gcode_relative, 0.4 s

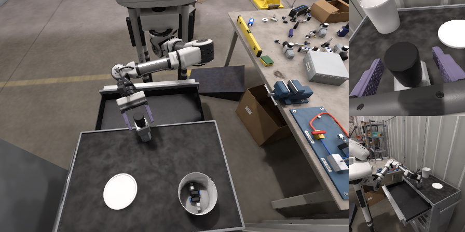R 781 -112 261, 84 30 -46, 33 -94 0, 80. Camera 1127 2 819, -55 4 -83, 9 100 -2

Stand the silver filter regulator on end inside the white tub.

G91 G1 X2.0 Y1.5 Z2.3 A-0.9 B2.1 C0.0 S79.9
